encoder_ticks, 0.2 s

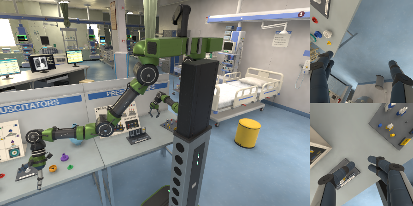R joints 7 -4 104 28 -74 129, 487 -230 935, 0 -5 -100, -75 -66 3, 30, tips 0 -24 146, 12 23 147, -12 23 147. L joints 63 33 61 -27 -97 -37, 320 820 987, 18 44 -88, -89 -30 -34, 126, tips 0 75 145, 12 -73 147, -12 -73 147. Torso joints 771. Base. Camera -603 794 1717, 67 -63 -39, -68 -73 2
2132,2002,3236,2362,1210,3513,30,0,-24,146,12,23,147,-12,23,147,2770,2426,2744,1739,941,1626,126,0,75,145,12,-73,147,-12,-73,147,771,0,0,2048

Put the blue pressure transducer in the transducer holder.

2277,2031,3187,2401,1203,3463,32,0,-25,146,12,24,147,-12,23,147,2769,2426,2744,1738,941,1626,126,0,75,145,12,-73,147,-12,-73,147,771,0,0,2048
